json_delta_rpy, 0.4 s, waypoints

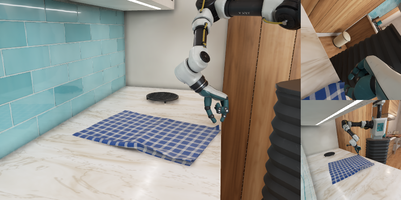R 162 -330 45, 2 27 -96, -93 36 8, 5, tips 16 33 123, 16 63 124, 6 44 73, -10 41 65, -21 39 59. Camera 825 321 376, -47 -84 -27, -87 49 0

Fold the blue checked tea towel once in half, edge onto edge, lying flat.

{"arm": {"position": {"x": 11.9, "y": -6.2, "z": 7.1}, "rotation": {"roll": -11.4, "pitch": 2.4, "yaw": -13.4}, "grip": 0.10, "thumb": {"thumb_x": -0.6, "thumb_y": -4.6, "thumb_z": 1.6}, "index": {"index_x": -0.8, "index_y": 2.7, "index_z": 2.0}, "middle": {"middle_x": 0.3, "middle_y": 0.0, "middle_z": 1.3}, "ring": {"ring_x": 0.0, "ring_y": 0.2, "ring_z": -0.2}, "little": {"little_x": -0.2, "little_y": 0.3, "little_z": 0.1}}}
